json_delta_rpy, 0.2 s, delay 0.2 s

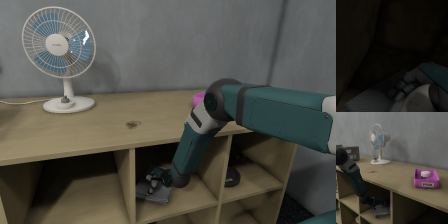R 728 128 390, 28 39 -88, 93 -33 15, 53, tips 15 15 125, 21 82 126, 4 83 125. Camera 14 336 993, 88 -34 -34, -35 -94 4

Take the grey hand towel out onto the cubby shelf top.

{"arm": {"position": {"x": 0.6, "y": -0.8, "z": -6.7}, "rotation": {"roll": 0.0, "pitch": 0.4, "yaw": -0.1}, "grip": 0.53, "thumb": {"thumb_x": -0.1, "thumb_y": -8.1, "thumb_z": 0.8}, "index": {"index_x": 1.0, "index_y": 4.4, "index_z": 0.8}, "middle": {"middle_x": 0.0, "middle_y": 3.0, "middle_z": 1.0}}}
